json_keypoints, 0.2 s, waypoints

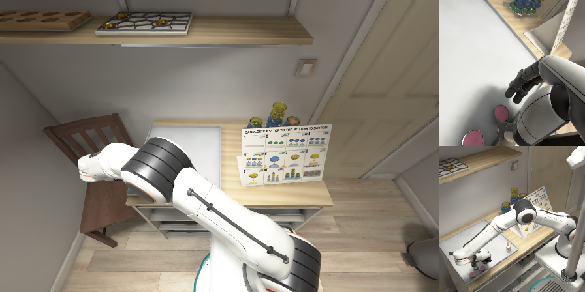R 415 463 63, 1 -1 -100, 37 -93 1, 51, tips 21 31 177, 33 103 178, 9 103 178, -14 57 94, -30 55 85. Base. Head 0 50. Camera 18 159 828, 64 0 -77, 0 -100 0
{"arm": {"points": [414.0, 464.3, 182.5, 401.6, 495.9, 62.1, 428.0, 430.2, 62.9], "thumb": [21.5, 30.6, 176.7], "index": [33.3, 102.7, 178.3], "middle": [9.2, 102.7, 177.9], "ring": [-14.0, 57.4, 93.7], "little": [-30.4, 55.0, 84.9]}, "base": [0.0, 0.0, 0.000], "head": [-0.001, 0.881]}

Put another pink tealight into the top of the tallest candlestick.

{"arm": {"points": [414.4, 464.2, 180.7, 401.7, 496.2, 60.4, 428.3, 430.5, 61.0], "thumb": [21.5, 30.4, 176.7], "ring": [-14.0, 57.5, 93.5], "little": [-30.3, 55.5, 84.3]}, "base": [0.1, 0.0, 0.000]}
